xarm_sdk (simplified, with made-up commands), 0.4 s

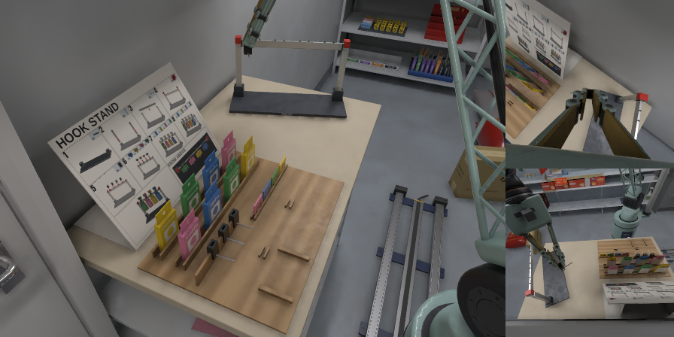R 738 -537 1144, 34 22 -91, 50 -87 -2, 14. Base. Camera 293 427 1529, 31 -70 -64, -91 -42 1
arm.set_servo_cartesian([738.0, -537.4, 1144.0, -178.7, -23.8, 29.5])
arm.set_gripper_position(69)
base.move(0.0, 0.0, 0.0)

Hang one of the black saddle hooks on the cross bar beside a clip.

arm.set_servo_cartesian([767.3, -638.2, 1144.8, -179.9, -23.8, 21.5])
arm.set_gripper_position(40)
base.move(0.0, 0.1, 0.0)
